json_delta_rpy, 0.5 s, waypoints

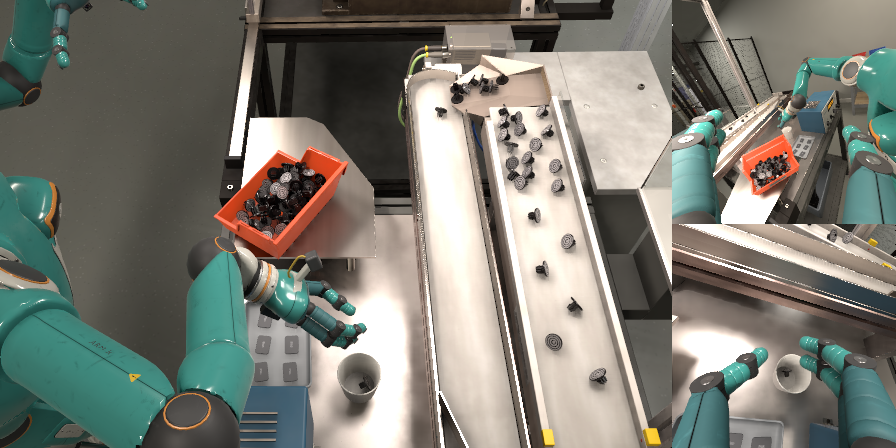R 398 -477 153, 51 -61 -61, -52 -78 34, 34, tips 0 -26 146, 12 25 147, -12 25 147. L 386 55 416, -16 -98 -7, -92 18 -36, 126, tips 0 75 145, 12 -74 147, -12 -74 147. Camera 100 -783 1016, 39 43 -82, 72 -70 -2

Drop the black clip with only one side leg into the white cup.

{"right": {"position": {"x": 6.6, "y": 10.9, "z": 18.4}, "rotation": {"roll": 0.0, "pitch": 0.0, "yaw": -0.1}, "grip": 0.47, "thumb": {"thumb_x": 0.0, "thumb_y": -12.9, "thumb_z": 0.1}, "index": {"index_x": 0.0, "index_y": 12.9, "index_z": 0.1}, "middle": {"middle_x": 0.0, "middle_y": 12.7, "middle_z": 0.1}}, "left": {"position": {"x": 0.1, "y": -0.2, "z": 0.0}}}
